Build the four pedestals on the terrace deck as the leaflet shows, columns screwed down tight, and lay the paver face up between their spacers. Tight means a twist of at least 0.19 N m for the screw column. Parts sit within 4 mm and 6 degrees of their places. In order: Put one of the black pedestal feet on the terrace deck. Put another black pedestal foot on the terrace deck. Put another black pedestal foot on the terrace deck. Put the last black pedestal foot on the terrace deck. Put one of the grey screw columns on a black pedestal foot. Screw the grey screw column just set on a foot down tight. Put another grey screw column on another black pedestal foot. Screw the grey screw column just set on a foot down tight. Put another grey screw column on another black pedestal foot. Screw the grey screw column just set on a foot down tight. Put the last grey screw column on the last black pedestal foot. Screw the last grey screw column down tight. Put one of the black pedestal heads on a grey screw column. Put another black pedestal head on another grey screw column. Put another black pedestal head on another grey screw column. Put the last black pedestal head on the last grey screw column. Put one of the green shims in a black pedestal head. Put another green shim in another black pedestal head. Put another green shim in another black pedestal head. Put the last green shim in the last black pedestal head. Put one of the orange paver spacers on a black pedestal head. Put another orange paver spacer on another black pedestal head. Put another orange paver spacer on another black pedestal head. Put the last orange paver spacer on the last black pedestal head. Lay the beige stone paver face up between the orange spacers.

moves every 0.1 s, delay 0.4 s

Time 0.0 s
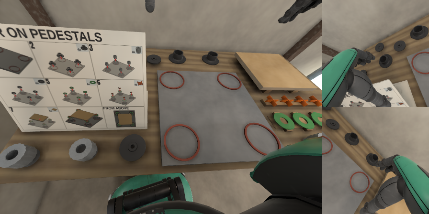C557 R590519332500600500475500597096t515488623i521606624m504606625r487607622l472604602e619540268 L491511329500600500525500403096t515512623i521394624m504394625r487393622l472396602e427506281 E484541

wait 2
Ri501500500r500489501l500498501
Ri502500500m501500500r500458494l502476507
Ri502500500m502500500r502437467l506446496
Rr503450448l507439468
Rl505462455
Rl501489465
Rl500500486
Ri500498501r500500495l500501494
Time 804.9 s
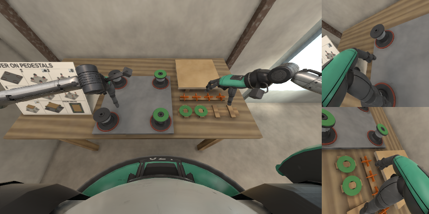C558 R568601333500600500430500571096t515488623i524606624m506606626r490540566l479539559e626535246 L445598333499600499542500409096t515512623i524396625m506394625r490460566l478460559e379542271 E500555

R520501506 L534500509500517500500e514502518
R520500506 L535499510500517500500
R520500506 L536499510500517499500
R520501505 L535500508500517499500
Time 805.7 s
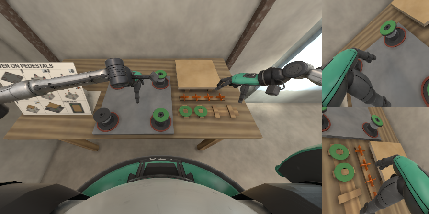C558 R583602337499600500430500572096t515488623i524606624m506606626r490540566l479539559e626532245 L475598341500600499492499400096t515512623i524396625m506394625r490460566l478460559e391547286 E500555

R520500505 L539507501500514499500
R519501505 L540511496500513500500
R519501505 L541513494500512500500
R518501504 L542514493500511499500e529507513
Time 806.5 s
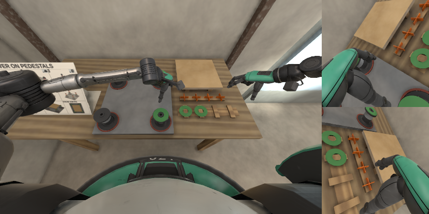C558 R601603342499600500430500571096t515488623i524606624m506606626r490540566l479539559e626535246 L507604342499600499450499413096t515512623i524396625m506394625r490460566l478460559e410551299 E500555

R513499503 L537518493501509499500
R511500503 L528523495501507499500e524508500
R510500503 L518528496500505499500
R509500503 L509531498500503499500
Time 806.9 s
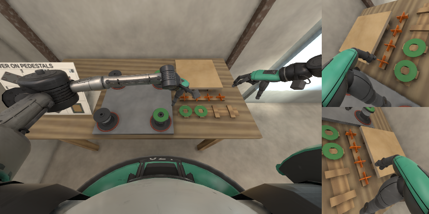C558 R608603344500600500430500572096t515488623i524606624m506606626r490540566l479539559e625537247 L525610339499600499436499423096t515512623i524396625m506394625r490460566l478460559e424554304 E500555

R507501502 L502533498
R506500502 L500528500
R504499501 L499522500
R503499501 L499515500
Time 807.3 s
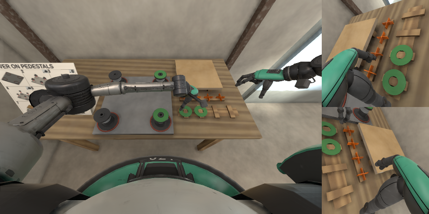C558 R612603345499600500430500572096t515488623i524606624m506606626r490540566l479539559e624540248 L536621337499600499429499430096t515512623i524396625m506394625r490460566l478460559e435559304 E500555

L499509500
hold
hold
hold
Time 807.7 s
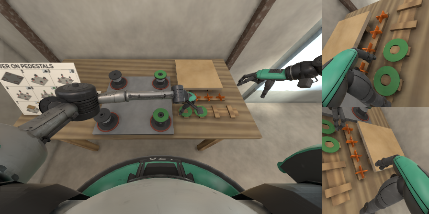C558 R615603346500600500430500572096t515488623i524606624m506606626r490540566l479539559e624541249 L537632337500600499428499430096t515512623i524396625m506394625r490460566l478460559e438564302 E500555

L500500500
hold
hold
R500500500
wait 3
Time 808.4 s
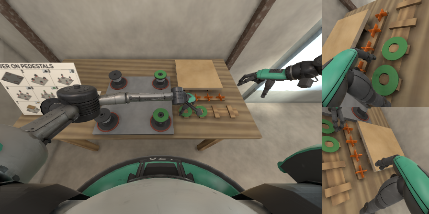C558 R615603346500600500430500572096t515488623i524606624m506606626r490540566l479539559e624542250 L537634337500600500428500430096t515512623i524396625m506394625r490460566l478460559e438565301 E500555

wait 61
L500501500
L500502500
L501505500
L501508501
L501511501e504501500
L501512500
L500512500
L500510500
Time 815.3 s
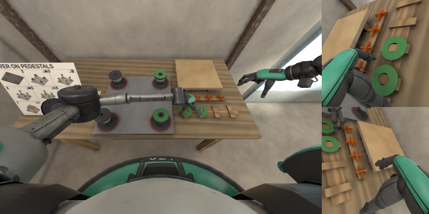C558 R615603346500600500430500572096t515488623i524606624m506606626r490540566l479539559e624542250 L537635337500600500428500430096t515512623i524396625m506394625r490460566l478460559e439566301 E500555

L499507500
L500504499
hold
hold
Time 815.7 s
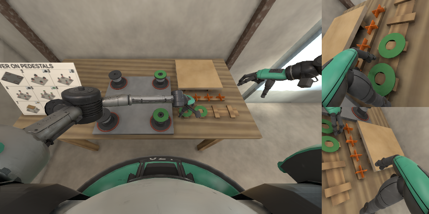C558 R615603346500600500430500572096t515488623i524606624m506606626r490540566l479539559e624542249 L537640337500600500428500430096t515512623i524396625m506394625r490460566l478460559e440567300 E500555

hold
hold
hold
L500499501
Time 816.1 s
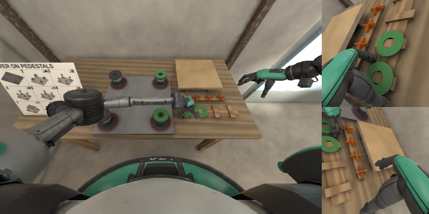C558 R615603346500600500430500572096t515488623i524606624m506606626r490540566l479539559e624542250 L537642337500600500428500430096t515512623i524396625m506394625r490460566l478460559e441568299 E500555

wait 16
Lt500492501i500502500m500503500
Lt500490501i500505500m500506500
Lt500491501i500503500
Lt500493500i500499499m500506500
Lt500493500i500497498m500506500
Lt500493500i500497498m500506500
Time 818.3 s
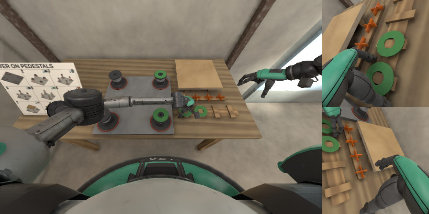C558 R615603346500600500430500572096t515488623i524606624m506606626r490540566l479539559e624542250 L537642337500600500428500430096t515510623i524397625m506394625r490460566l478460559e441568300 E500555

Lt500493500i500492497m500505500
Lt500498500m500505500
Lt500498500m500501500
Lt500494500i501497499m500503500
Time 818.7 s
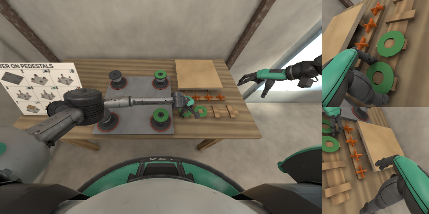C558 R615603346500600500430500572096t515488623i524606624m506606626r490540566l479539559e624542250 L537642337500600500428500430080t515499624i523404627m506402625r490460566l478460559e441568300 E500555

Lt500489500i501500500m500505500r500500497l501500498
Lt500486500i500501500m500506500
Lt500488500m500507500r500500497l501500497
Li500501500m500509500r500500497
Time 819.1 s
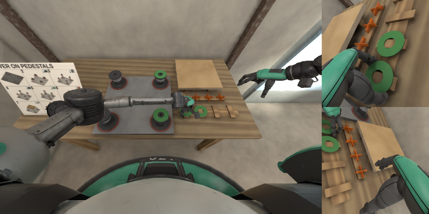C558 R615603346500600500430500572096t515488623i524606624m506606626r490540566l479539559e624542250 L537642337500600500428500430077t515496624i523401626m506406625r490460566l478460559e441568300 E500555

Lt500488500r500500497l500500498
Lr500500497l500500498
Li500499500r500500497l500500498
hold
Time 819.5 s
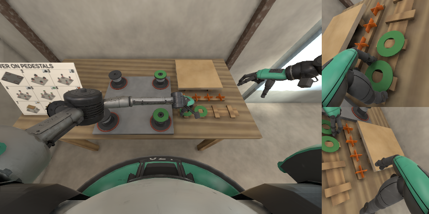C558 R615603346500600500430500572096t515488623i524606624m506606626r490540566l479539559e624542250 L537642337500600500428500430074t516493624i523403627m506405625r490460563l479460557e441568300 E500555

Lt499488500m500508500r500499498l500499498
hold
hold
L500499500i500501500r499499499l500499498
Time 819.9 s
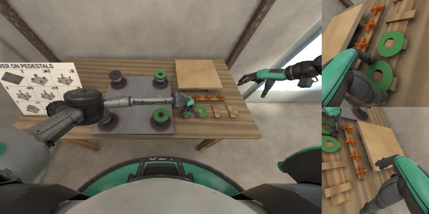C558 R615603346500600500430500572096t515488623i524606624m506606626r490540566l479539559e624542250 L537642337500600500428500430073t516494624i523404627m506406625r490460560l479460554e441568300 E500555

L500498500
L500497500
L500496500r500499499
L500494500
L500493500
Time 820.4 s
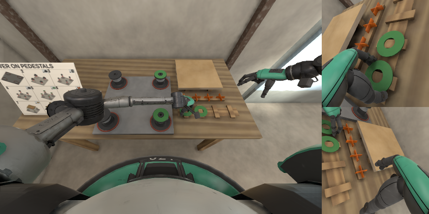C558 R615603346500600500430500572096t515488623i524606624m506606626r490540566l479539559e624542250 L537642337500600500428500430074t515493624i523403627m506405625r490459557l478459552e441568300 E500555

L500494500
L500496500
L501497500
hold
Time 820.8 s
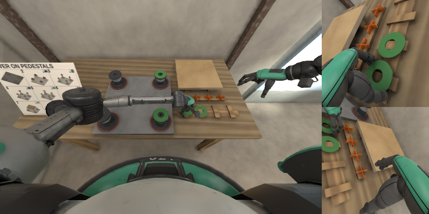C558 R615603346500600500430500572096t515488623i524606624m506606626r490540566l479539559e624542250 L537640337500600500428500430074t515493624i523403627m506405625r490458556l478458551e440567300 E500555

L500499500
hold
hold
L500498500
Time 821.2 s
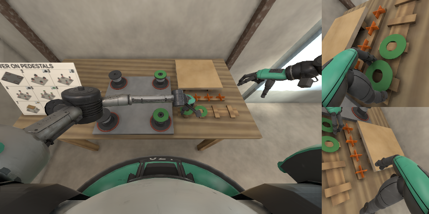C558 R615603346500600500430500572096t515488623i524606624m506606626r490540566l479539559e624542250 L538638337500600500428500430074t515493624i523403627m506405625r490458556l478458551e440567300 E500555

L500495500
L500491499
L500488499
L500483500
L499479500
L499474500e495487507
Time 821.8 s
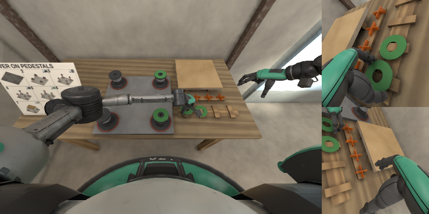C558 R615603346500600500430500572096t515488623i524606624m506606626r490540566l479539559e624542250 L538637338500600500428500430074t515493624i523403627m506405625r490458556l478458551e440566300 E500555

L500470500
L500467500
L499466500
L496468500
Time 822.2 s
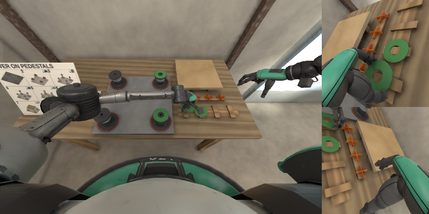C558 R615603346500600500430500572096t515488623i524606624m506606626r490540566l479539559e624542250 L537630337500600500428500430073t515493624i523403627m506405625r490458556l478458551e438564302 E500555

L491473499
L483481497
L476488495e476491499
L469495494
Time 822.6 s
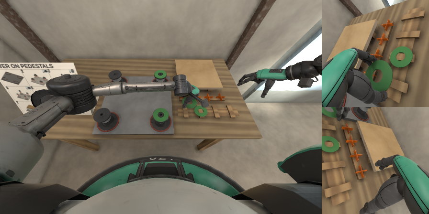C558 R615603346500600500430500572096t515488623i524606624m506606626r490540566l479539559e624542250 L537617337500600500428500430073t515493624i523403627m506405625r490458556l478458551e436558305 E500555

L466499493
L464501493
L464500494
L465500495
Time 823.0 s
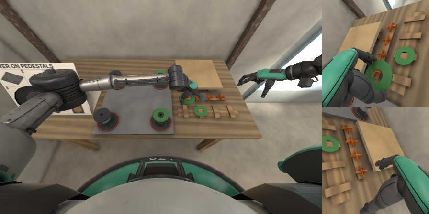C558 R615603346500600500430500572096t515488623i524606624m506606626r490540566l479539559e624542250 L531608336500600500428500430073t515493624i523403627m506405625r490458556l478458551e428554305 E500555

L465500494e469492487
L465501493
L464501494
L463500494
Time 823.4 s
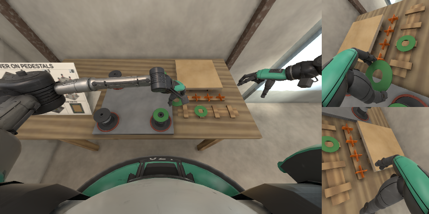C558 R615603346500600500430500572096t515488623i524606624m506606626r490540566l479539559e624542250 L516608334500600500428500430073t515493624i523403627m506405625r490458556l478458551e414553301 E500555

L462500494
L463501493
L464501494
L465500494
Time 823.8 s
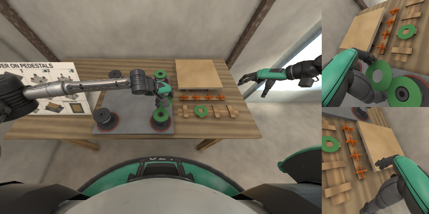C558 R615603346500600500430500572096t515488623i524606624m506606626r490540566l479539559e624541249 L500608331500600500428500430073t515493624i523403627m506405625r490458556l478458551e400550294 E500555

L465500494e478485475
L464500494i501502501r500499499
L464500494
L464501494
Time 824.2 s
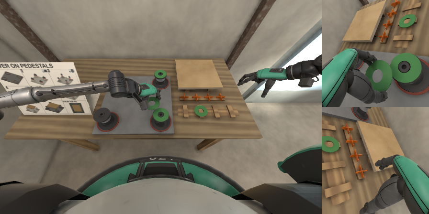C558 R615603346500600500430500572096t515488623i524606624m506606626r490540566l479539559e624542249 L485608329500600500428500430073t515493624i523403627m506405625r490458556l478458551e388547283 E500555

L464501494
L464501494
L464501494
L465500495
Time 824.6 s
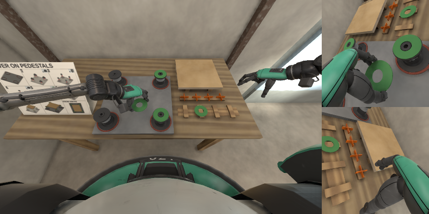C558 R615603346500600500430500572096t515488623i524606624m506606626r490540566l479539559e624542249 L469608326500600500428500430073t515493624i524403627m506405625r490457556l478458551e378541271 E500555

L466499495
L465499495
L463499494
L463499494
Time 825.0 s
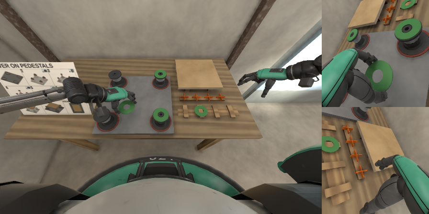C558 R615603346500600500430500572096t515488623i524606624m506606626r490540566l479539559e624541249 L454609324500600500428500430073t515493624i524403627m506405625r490457556l478458551e372536257 E500555

L465500494
L467501495
L471503495
L479508496
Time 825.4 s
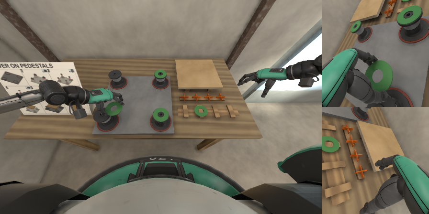C558 R615603346500600500430500572096t515488623i524606624m506606626r490540566l479539559e624541249 L439608321500600500428500430073t515493624i524403627m506405625r490457556l478458551e370531245 E500555

L488512498
L495514500
L499512501500500501500
L501509500
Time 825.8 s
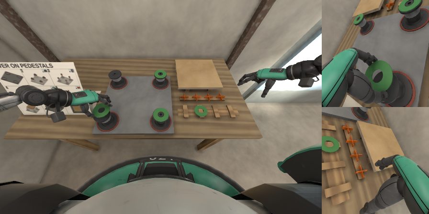C558 R615603346500600500430500572096t515488623i524606624m506606626r490540566l479539559e624541249 L425609319500600500428500430073t515493624i524403627m506405625r490457556l478458551e369527237 E500555

L501505499
L500502499
hold
L500500500i499501500
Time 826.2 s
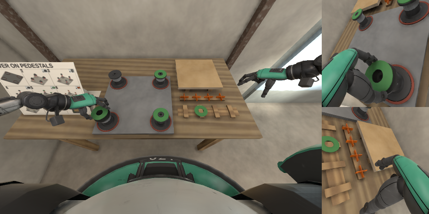C558 R615603346500600500430500572096t515488623i524606624m506606626r490540566l479539559e624541249 L421614319500600500428500430073t515493624i524403627m506405625r490457556l478458551e369528237 E500555

hold
hold
hold
L500501500
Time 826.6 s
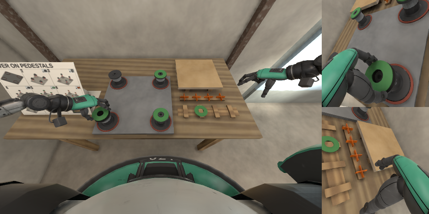C558 R615603346500600500430500572096t515488623i524606624m506606626r490540566l479539559e624541249 L421616319499600500428499430073t515493624i524403627m506405625r490457556l478458551e369528238 E500555

L500502499
L500503499501500499500
L500504500
L500504501
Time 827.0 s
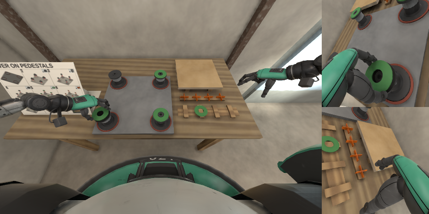C558 R615603346500600500430500572096t515488623i524606624m506606626r490540566l479539559e624541249 L421616319499600500428499430073t515493624i523403627m506405625r490457556l478458551e369528238 E500555

L500504501
L500503500
L500503500
hold
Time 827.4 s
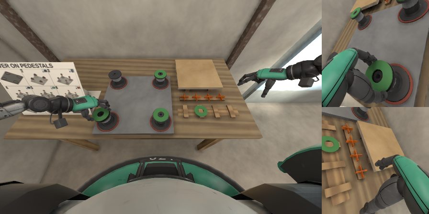C558 R615603346500600500430500572096t515488623i524606624m506606626r490540566l479539559e624541249 L421617319500600501428501430073t515493624i523403627m506405625r490457556l478458551e369528238 E500555

hold
hold
hold
Lt500494500m500504500
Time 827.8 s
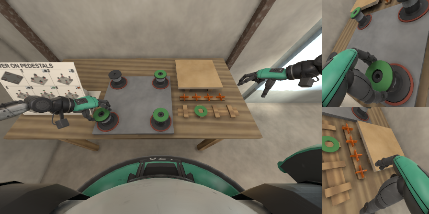C558 R615603346500600500430500572096t515488623i524606624m506606626r490540566l479539559e624541250 L422618319500600501428501430073t515493624i523403627m506405625r490457556l478458551e369528239 E500555

Lt500499500i500499500m500501500
Lt500501500m500499500
Lt500502500i500498500m500498500
Lt500502500i500498499m500498500
Lt500503500i500497499m500497500
Lt500513500i500495499m500492501r500501504l500501503
L500500499t501518498i500492498m500489500
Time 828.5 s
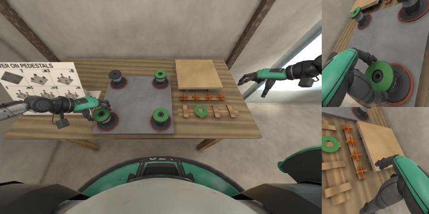C558 R615603346500600500430500572096t515488623i524606624m506606626r490540566l479539559e624541250 L422618319500600501428501430076t515494624i523402627m506404625r490457556l478458551e369529239 E500555

Lm500493500r500502507l501502506
Lt500505499m500498500l500501504
Lr500499503l500500503
Li501498499r500500502l500500502
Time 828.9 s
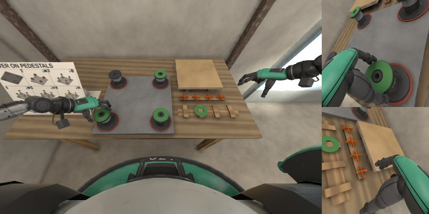C558 R615603346500600500430500572096t515488623i524606624m506606626r490540566l479539559e624541249 L422619319500600501428501430090t515504625i523400626m506397626r490458558l478459552e369529239 E500555

Lr500500502
Lr500501503
L500499499i500496499r500501501l500500501
Lr500501501
hold
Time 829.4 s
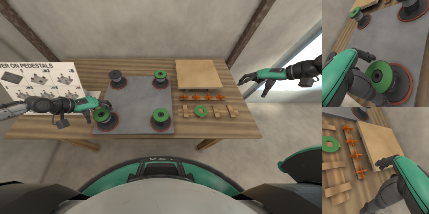C558 R615603346500600500430500572096t515488623i524606624m506606626r490540566l479539559e624541249 L422619319500600501428501430096t515513623i523397625m506393626r490458563l478460557e369529239 E500555

hold
hold
hold
L500497500
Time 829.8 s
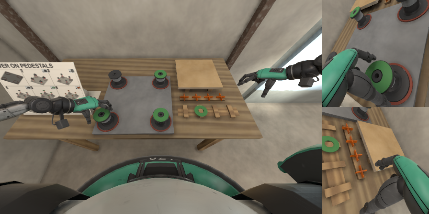C558 R615603346500600500430500572096t515488623i524606624m506606626r490540566l479539559e624541249 L422618319500600501428501430096t515512623i524396625m506393626r490460566l478460559e369528239 E500555

L500493500l501501501
L500488501
L500483501
L503478501499500500500
L508476501
L520482502
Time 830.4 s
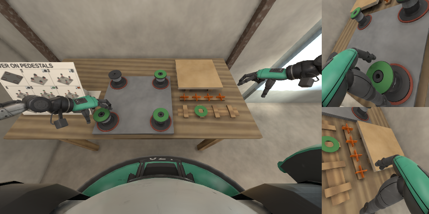C558 R615603346500600500430500572096t515488623i524606624m506606626r490540566l479539559e624541249 L422617319500600501428501430096t515512623i524395625m506393626r490460566l479461560e369528238 E500555

L531490505
L540495507
L543498508
L545500508
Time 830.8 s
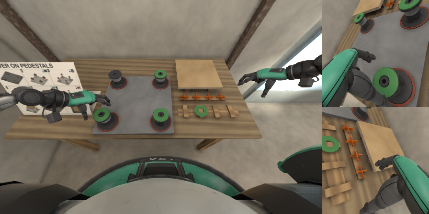C558 R615603346500600500430500572096t515488623i524606624m506606626r490540566l479539559e624541249 L424608319500600500429500430096t515512623i524395625m506393626r490460566l479461560e369526236 E500555

L545500508e506513537
L545499507
L545498508
L545499508500500500500
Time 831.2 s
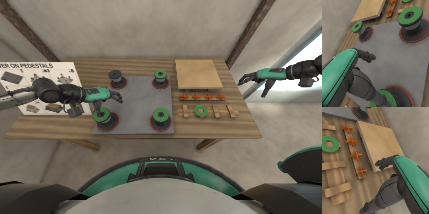C558 R615603346500600500430500572096t515488623i524606624m506606626r490540566l479539559e624541249 L441606322500600499428500430096t515512623i524395625m506393626r490460566l479461560e370530245 E500555

L544498509
L544499508
L544500507
L544500506
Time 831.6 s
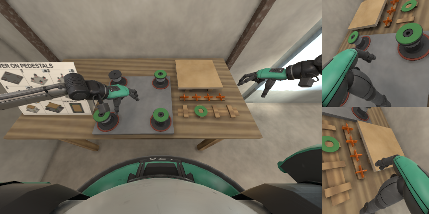C558 R615603346500600500430500572096t515488623i524606624m506606626r490540566l479539559e624541249 L460606325500600499428499430096t515512623i524395625m506393626r490460566l479461560e373536261 E500555

L545499505
L546499506e533510533
L546499506
L545499507
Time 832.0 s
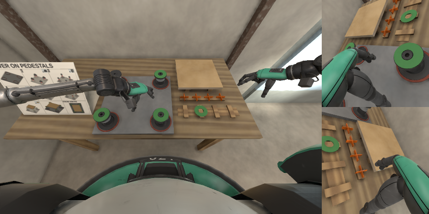C558 R615603346500600500430500572096t515488623i524606624m506606626r490540566l479539559e624541249 L479606329500600499428499430096t515512623i524395625m506393626r490460566l479461560e383543278 E500555

L545500507
L545500508e540506523
L545501507
L544503506
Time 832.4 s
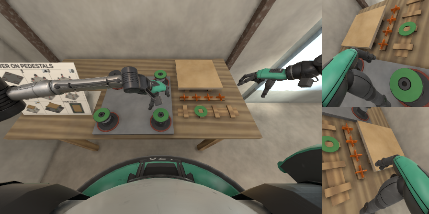C558 R615603346500600500430500572096t515488623i524606624m506606626r490540566l479539559e624542249 L499606331500600499428499430096t515512623i524395625m506393626r490460566l479461560e397548292 E500555

L543506505
L542510504
L541514503e541507506
L541515503
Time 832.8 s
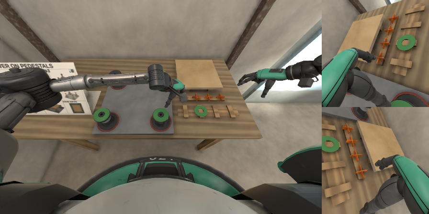C558 R615603346500600500430500572096t515488623i524606624m506606626r490540566l479539559e624542249 L518606334499600499428499430096t515512623i524395625m506393626r490460566l479461560e414551302 E500555

L542514504
L543513504
L542513504
L536517503
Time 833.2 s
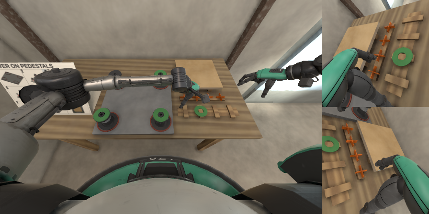C558 R615603346500600500430500572096t515488623i524606624m506606626r490540566l479539559e624542249 L537611336499600499428499430096t515512623i524395625m506393626r490460566l479461560e433555306 E500555

L529522502
L518526501e523507491
L508527500e513512490
L501525500e506517489
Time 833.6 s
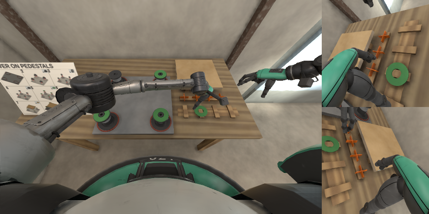C558 R615603346500600500430500572096t515488623i524606624m506606626r490540566l479539559e624542249 L555617337499600499428499430096t515512623i524395625m506393626r490460566l479461560e452558304 E500555

L498521500
L498514500
L500508500
L500504500
